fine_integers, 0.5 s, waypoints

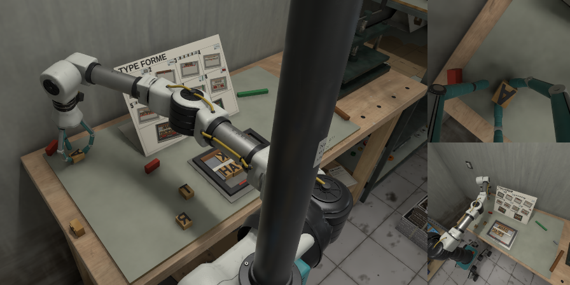R 771 -9 39, 14 2 -99, -98 -11 -14, 41, tips 0 -26 200, 24 13 200, -24 13 199. Base. Camera -117 242 854, 53 -52 -67, -66 -75 5
77135,-851,3913,-22655,20188,-1406,4141,0,-2594,19975,2444,1328,19973,-2429,1301,19942,0,0,0

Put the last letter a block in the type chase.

74744,-1458,7535,-21985,20840,-1347,2654,0,-2617,19980,1445,1128,19773,-1482,1208,19798,0,-7,1
